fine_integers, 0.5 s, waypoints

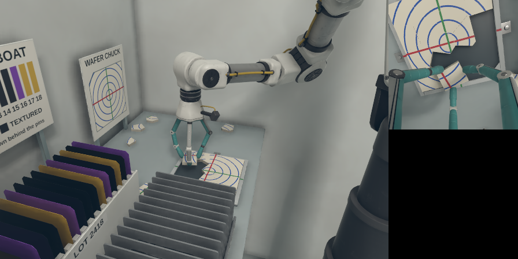R 296 -414 847, 0 -1 -100, 97 25 -1, 44, tips 0 -28 198, 23 14 199, -26 15 199. Base. Camera 458 304 1337, -21 -86 -47, -97 23 1
29608,-41382,84722,19229,24802,-189,4405,0,-2797,19842,2317,1407,19904,-2624,1496,19919,0,0,0

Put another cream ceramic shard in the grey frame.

29421,-32768,84652,4989,31113,-50,2929,0,-1491,19543,663,406,19385,-872,369,19414,-13,-8,-1
